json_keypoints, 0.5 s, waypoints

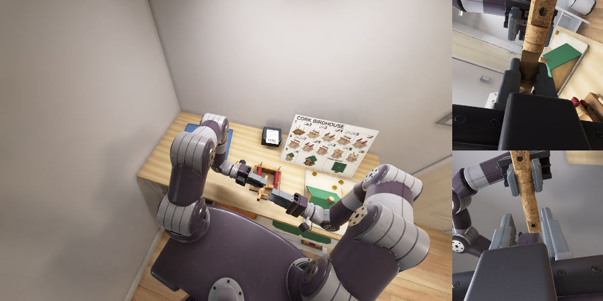R 309 -39 227, 0 100 0, -20 0 -98, 36. L 344 14 216, 0 -100 0, -20 0 -98, 21. Base. Head 26 55. Camera 8 32 891, 52 26 -82, 44 -90 0
{"right": {"points": [308.9, -159.3, 226.5, 314.8, -39.3, 254.1, 303.7, -39.2, 199.5]}, "left": {"points": [344.3, 133.8, 216.6, 340.3, 13.9, 196.1, 348.5, 13.7, 236.3]}, "base": [0.0, 0.0, 0.000], "head": [0.458, 0.954]}

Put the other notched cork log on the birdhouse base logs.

{"right": {"points": [312.9, -109.9, 222.1, 318.7, 10.0, 249.7, 307.7, 10.2, 195.2]}, "left": {"points": [344.2, 134.6, 216.8, 340.4, 14.7, 197.7, 348.0, 14.6, 235.1]}}
